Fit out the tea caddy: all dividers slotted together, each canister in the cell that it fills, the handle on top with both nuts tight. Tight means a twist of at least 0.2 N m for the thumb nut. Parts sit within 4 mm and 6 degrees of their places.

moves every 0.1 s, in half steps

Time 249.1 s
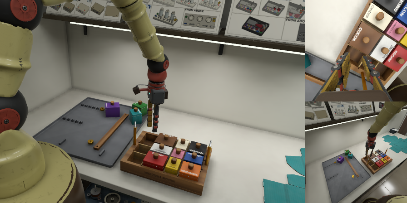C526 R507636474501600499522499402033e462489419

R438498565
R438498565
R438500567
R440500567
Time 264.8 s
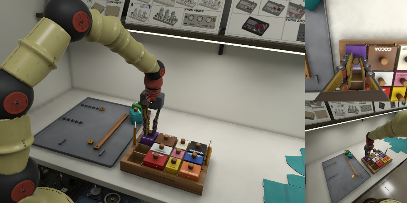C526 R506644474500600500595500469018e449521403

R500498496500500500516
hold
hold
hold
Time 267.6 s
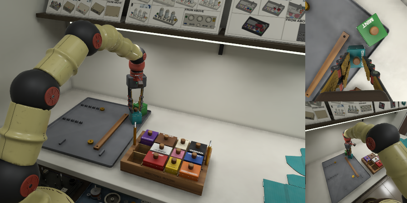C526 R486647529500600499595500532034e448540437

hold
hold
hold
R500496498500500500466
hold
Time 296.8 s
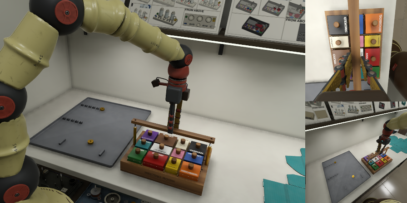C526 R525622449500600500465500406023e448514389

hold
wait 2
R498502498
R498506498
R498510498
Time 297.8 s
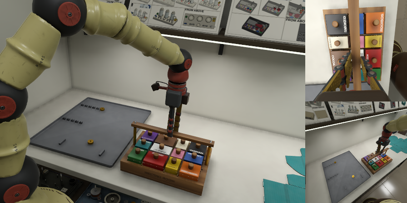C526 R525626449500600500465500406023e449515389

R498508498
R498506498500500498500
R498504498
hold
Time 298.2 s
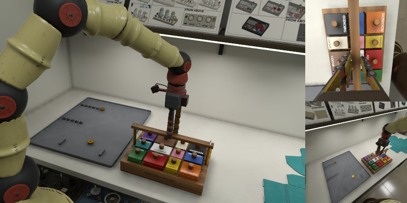C526 R525628449500600500465500406023e450515390

hold
R498500498500500500519
hold
hold
hold
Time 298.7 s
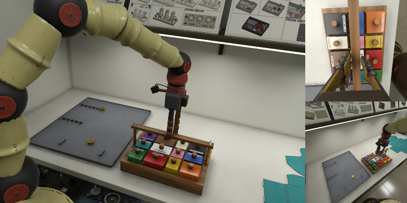C526 R525629449500600500465500406031e450515390

hold
hold
hold
hold
R500472498
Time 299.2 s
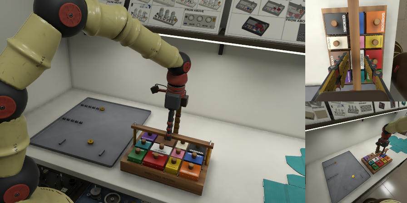C526 R525628449500600500465500406042e450515390

R498450500
R481438506500490500500
R457452509500480500500
R437470519500470500500
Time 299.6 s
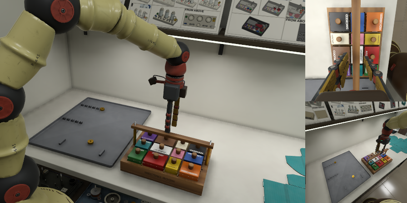C526 R522619450501600500471500404042e445513387

R425488523500466500500
R421498525500462502500
R423500525500462502500
R425498525500462500500
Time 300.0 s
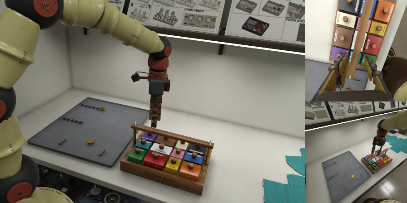C526 R507618455501600500496500400042e438511385

R423500523500462500500
R421498523500462502500
R421498521500462502500
R423498521500462502500
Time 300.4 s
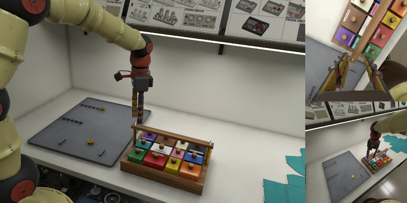C526 R491618461501600500522499403042e431509383

R425502521502464502500
R429514520502464502500
R433528518502462502500e489512507
R435538519500462502500
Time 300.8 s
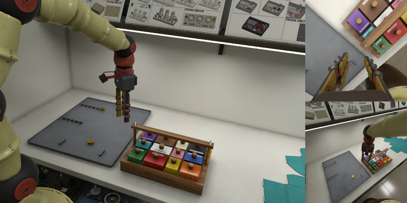C526 R476621465501600500547500412042e428509382

R435544519500462502500
R438542517500462502500
R438546515502462502500
R436544515502464500500
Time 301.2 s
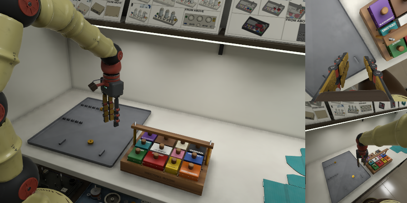C526 R464631469500600499568499427042e426511385

R434546514502464500500
R436546515502462502500
R438548513500462502500
R438548513500462502500
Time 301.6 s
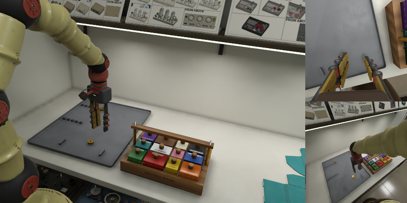C526 R451641473501600499585499447042e425513390

R438550515502464500500
R448562512502474502500
R461576508502484502500
R479568504
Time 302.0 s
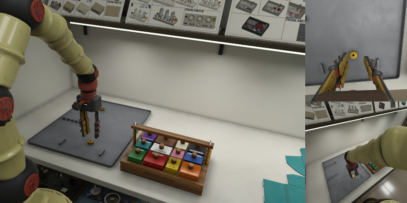C526 R440654476500600499593499464042e424517398

R494546501
R500518498502500500500
R500504496
hold
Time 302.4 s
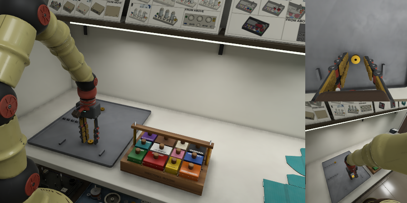C526 R439660476500600500594500465042e424519401

hold
hold
R500504498
R498508500500500500491
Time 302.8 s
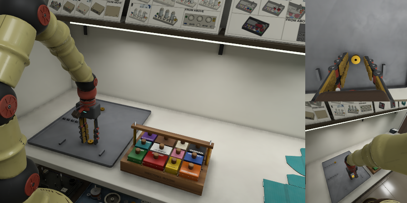C526 R439661476500600500594500465042e424519402

hold
hold
hold
hold
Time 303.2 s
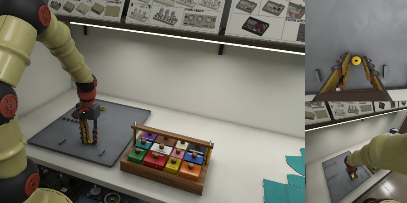C526 R439662477500600500594500465033e424520402

hold
R500498498500500500467
hold
hold
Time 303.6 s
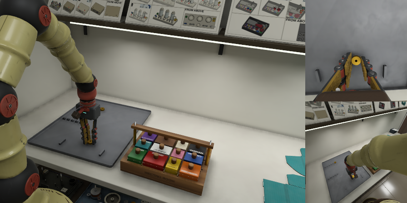C526 R439662477500600500594500465024e424520403

hold
hold
hold
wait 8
R502476498
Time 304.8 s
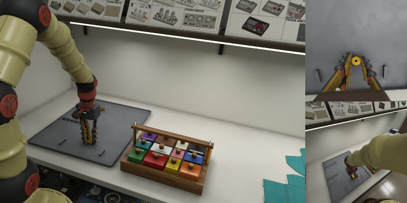C526 R439662477500600500594500465023e424520403

R504452496
R519430492
R534424486
R548424485
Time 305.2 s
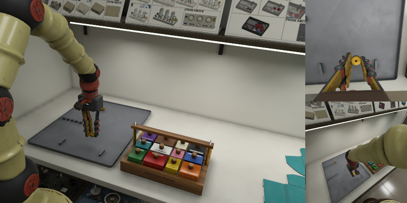C526 R444649475500600500594500465023e424516395

R554428484
R558428485
R558428483
R556428482500500500500
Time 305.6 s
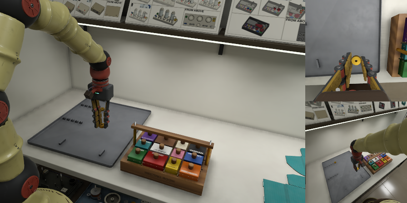C526 R455635472500600500594500465023e425512388

R557432480
R559432481
R562430483
R562430483
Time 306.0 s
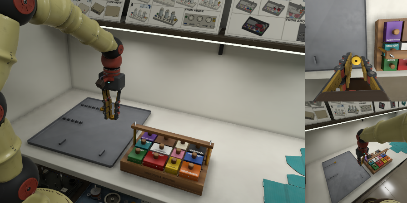C526 R467622469499600501594501466023e426510383

R563436479
R569456474
R578478471
R582500471
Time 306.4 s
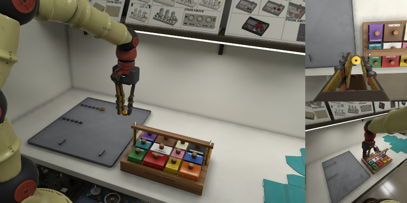C526 R481615465499600501594501466023e428509381

R575512475
R550522484
R521526492
R502518498
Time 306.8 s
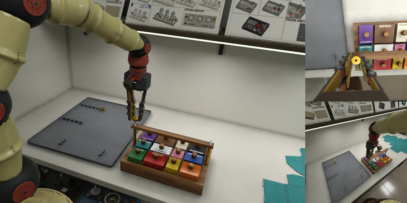C526 R490620462499600500594501465023e432510384

R496504498
hold
hold
hold
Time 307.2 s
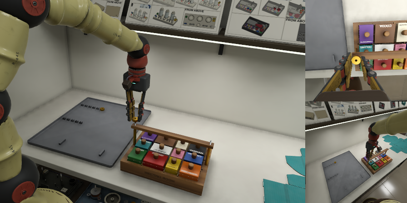C526 R490620462500600500594500465023e432510384

R500498498
R500500498
hold
R500500496
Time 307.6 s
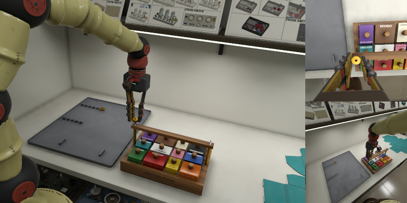C526 R490620462500600500594500465023e432511384

R500500496
hold
R500500498
R500500498
hold
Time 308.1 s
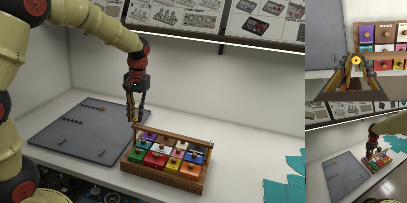C526 R490621462500600500594500465023e432511385

R500496498
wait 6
R498498496
R498500496
hold
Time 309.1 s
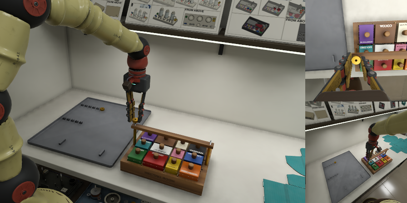C526 R490621462500600500594500465023e432511384

R498500496
hold
R498500496
hold
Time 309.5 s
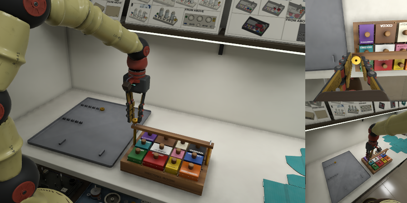C526 R489621462500600500594500465023e432511384

R500500496
R500500496
hold
hold
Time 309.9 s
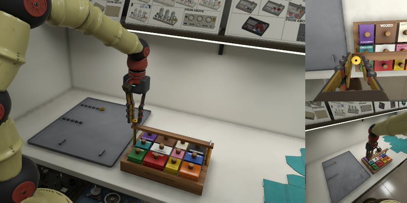C526 R489622462500600500594500465023e432511385

hold
hold
R500498498
hold
R500500496
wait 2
R500498498
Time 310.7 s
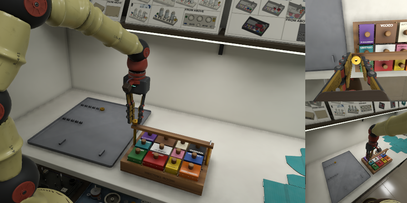C526 R490623462500600500594500465023e432511385

R498500498
hold
R498500498
hold
